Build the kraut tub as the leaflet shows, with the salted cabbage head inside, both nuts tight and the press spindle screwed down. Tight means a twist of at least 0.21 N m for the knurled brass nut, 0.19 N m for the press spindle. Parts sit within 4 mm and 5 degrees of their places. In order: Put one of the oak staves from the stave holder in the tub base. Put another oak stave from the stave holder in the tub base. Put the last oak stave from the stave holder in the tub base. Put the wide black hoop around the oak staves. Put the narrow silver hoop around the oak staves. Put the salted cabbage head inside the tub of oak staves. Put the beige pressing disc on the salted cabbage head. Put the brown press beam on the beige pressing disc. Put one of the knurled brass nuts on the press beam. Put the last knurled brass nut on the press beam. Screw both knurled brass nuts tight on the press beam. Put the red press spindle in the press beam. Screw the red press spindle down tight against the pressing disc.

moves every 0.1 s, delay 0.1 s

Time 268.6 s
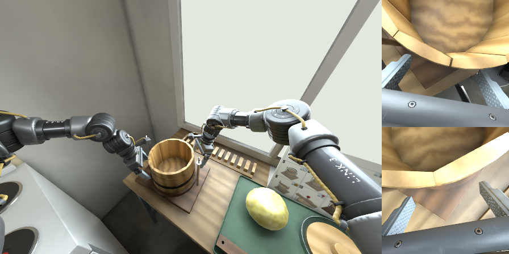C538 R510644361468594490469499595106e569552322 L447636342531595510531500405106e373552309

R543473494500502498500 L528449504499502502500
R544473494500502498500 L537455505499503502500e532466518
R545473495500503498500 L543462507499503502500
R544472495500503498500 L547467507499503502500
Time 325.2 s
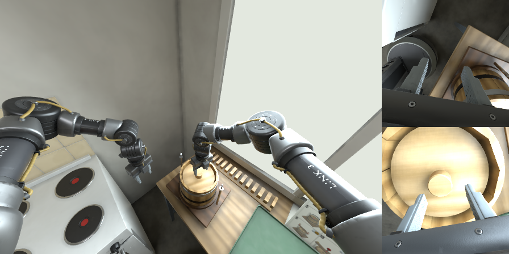C538 R515663353501600500587499550063e557562321 L441653338500600500555500583055e392551323

R551486486500504500500 L543529467500481500500
R555485485500504500500 L543530467500480500500
R555485485499504500500 L542530467500480500500e543531511
R554485484499504500500 L541530466500481500500e548531508
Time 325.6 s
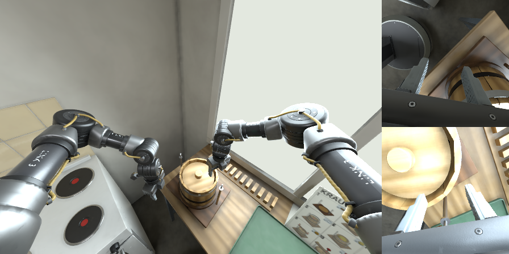C538 R537657347500600501590500544063e579556321 L461668323500600500526500597055e407565329

R554485485499504500500 L542530467500481500500
R554485485500504500500 L542529468500480500500
R555485485500504500500e547484478 L542529468500480500500
R555484485500504499500e546483475 L542529468500481499500
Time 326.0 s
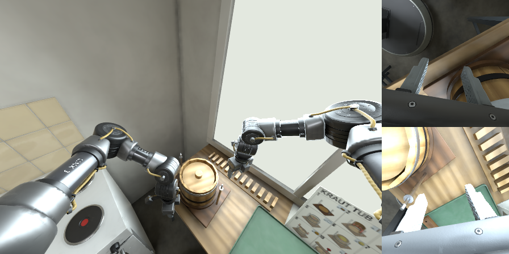C538 R560650340500600501592500539063e603550314 L479681309499600500497500600055e428579330

R553485485499504499500e543485473 L541529468500481499500
R549486486499504500500 L537527470500482500500
R544487488499503500500 L532525473500485500500
R532490491500502500500 L524518481500489500500
